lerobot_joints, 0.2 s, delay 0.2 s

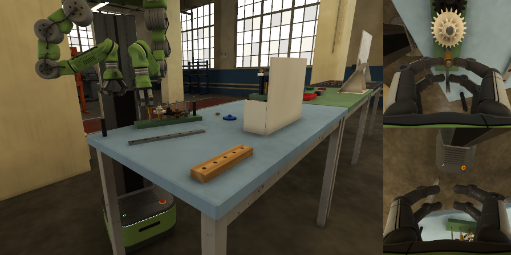R joints -75 -57 34 138 115 153 93, 110 -85 982, 0 0 -100, -12 99 0, 22, tips 18 -19 131, 18 19 130, -18 19 130, -18 -19 130. L joints -36 -23 56 79 122 144 -28, 372 -6 947, 2 1 -100, 99 -11 2, 14, tips 18 16 131, 18 -13 131, -18 -11 130, -18 11 130. Torso joints 810. Base. Camera 1320 -308 1118, -83 48 -27, 51 86 -3
{"right_j1.pos": -75.2, "right_j2.pos": -57.4, "right_j3.pos": 34.1, "right_j4.pos": 138.3, "right_j5.pos": 115.4, "right_j6.pos": 153.4, "right_j7.pos": 93.5, "right_grip.pos": 18, "right_thumb_x.pos": 18.0, "right_thumb_y.pos": -19.1, "right_thumb_z.pos": 131.1, "right_index_x.pos": 18.4, "right_index_y.pos": 19.0, "right_index_z.pos": 130.5, "right_middle_x.pos": -18.4, "right_middle_y.pos": 18.8, "right_middle_z.pos": 130.3, "right_ring_x.pos": -18.4, "right_ring_y.pos": -18.8, "right_ring_z.pos": 130.2, "left_j1.pos": -35.6, "left_j2.pos": -23.3, "left_j3.pos": 55.9, "left_j4.pos": 78.8, "left_j5.pos": 122.1, "left_j6.pos": 143.7, "left_j7.pos": -27.6, "left_grip.pos": 11, "left_thumb_x.pos": 18.4, "left_thumb_y.pos": 16.3, "left_thumb_z.pos": 131.1, "left_index_x.pos": 18.4, "left_index_y.pos": -13.4, "left_index_z.pos": 131.2, "left_middle_x.pos": -18.4, "left_middle_y.pos": -11.2, "left_middle_z.pos": 130.1, "left_ring_x.pos": -18.4, "left_ring_y.pos": 10.9, "left_ring_z.pos": 130.1, "t1.pos": 810.5, "forward.pos": 0.0, "left.pos": 0.0, "turn_left.pos": 0.0}

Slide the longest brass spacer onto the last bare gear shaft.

{"right_j1.pos": -75.3, "right_j2.pos": -58.4, "right_j3.pos": 35.8, "right_j4.pos": 138.0, "right_j5.pos": 114.5, "right_j6.pos": 154.4, "right_j7.pos": 92.6, "right_grip.pos": 18, "right_thumb_x.pos": 18.0, "right_thumb_y.pos": -19.1, "right_thumb_z.pos": 131.2, "right_index_x.pos": 18.4, "right_index_y.pos": 19.1, "right_index_z.pos": 131.1, "right_middle_x.pos": -18.4, "right_middle_y.pos": 18.9, "right_middle_z.pos": 130.2, "right_ring_x.pos": -18.4, "right_ring_y.pos": -18.9, "right_ring_z.pos": 130.1, "left_j1.pos": -35.6, "left_j2.pos": -21.3, "left_j3.pos": 49.0, "left_j4.pos": 81.8, "left_j5.pos": 126.0, "left_j6.pos": 138.6, "left_j7.pos": -23.8, "left_grip.pos": 8, "left_thumb_x.pos": 18.4, "left_thumb_y.pos": 14.6, "left_thumb_z.pos": 130.2, "left_index_x.pos": 18.4, "left_index_y.pos": -11.5, "left_index_z.pos": 130.3, "left_middle_x.pos": -18.4, "left_middle_y.pos": -10.5, "left_middle_z.pos": 130.5, "left_ring_x.pos": -18.4, "left_ring_y.pos": 10.6, "left_ring_z.pos": 130.2, "t1.pos": 806.6, "forward.pos": 0.1, "left.pos": 0.1, "turn_left.pos": 0.0}
